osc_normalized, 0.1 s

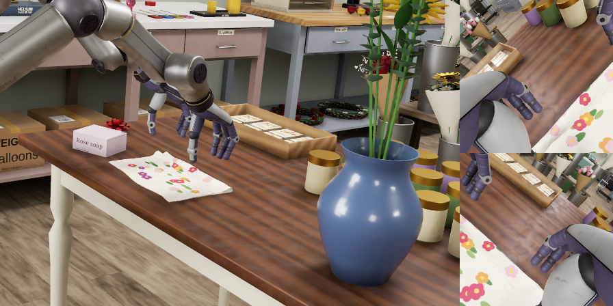R 671 -58 87, -2 7 -100, 91 41 1, 62, tips 16 12 137, 26 91 138, 6 91 138, -15 91 134. L 651 148 85, -3 -3 -100, -100 6 2, 62, tips 16 -12 137, 26 -91 138, 5 -91 138, -15 -91 134. Camera -39 -1638 626, 42 86 -29, 91 -41 10

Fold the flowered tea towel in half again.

[-0.032, 0.001, 0.001, -0.002, -0.009, 0.079, -0.18, 0.000, 0.000, 0.000, 0.000, 0.000, 0.000, 0.000, 0.000, 0.000, 0.000, 0.000, 0.000, 0.001, -0.012, 0.005, -0.006, 0.013, -0.084, -0.19, 0.000, 0.000, 0.000, 0.000, 0.000, 0.000, 0.000, 0.000, 0.000, 0.000, 0.000, 0.000]
